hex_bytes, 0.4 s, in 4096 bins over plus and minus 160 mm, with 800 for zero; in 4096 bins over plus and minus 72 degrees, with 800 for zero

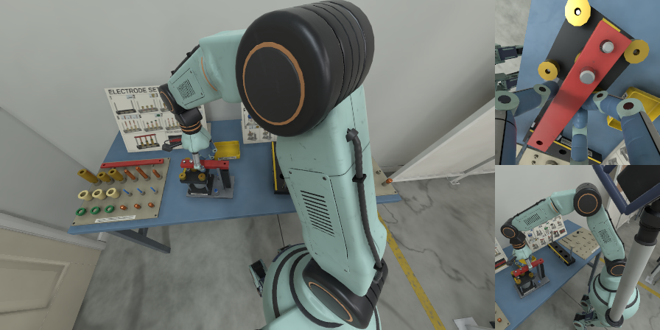R -159 488 365, 5 99 -9, 3 9 100, 21, tips 0 -33 147, 6 8 143, -8 8 142. Base. Head -24 54. Camera 1520, 0 81 58, 100 0 0

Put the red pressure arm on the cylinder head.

8008008008008008008AF80078480494589082D6E288F83C800800800800800
